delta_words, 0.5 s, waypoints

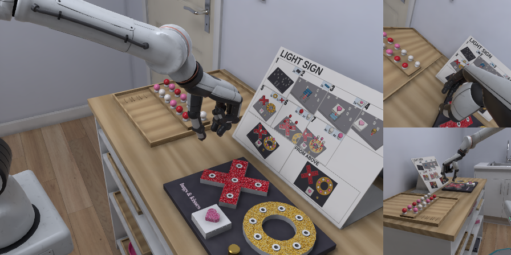R 49 527 799, 0 100 -1, 81 0 58, 28, tips 22 42 177, 34 91 179, 9 91 178, -14 57 94, -30 56 84. Base. Camera 639, 0 54 84, 100 0 0

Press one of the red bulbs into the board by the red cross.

R left 61 down 15 away 179 cw 7 close 1t500500500m500500500r500500500l500500500
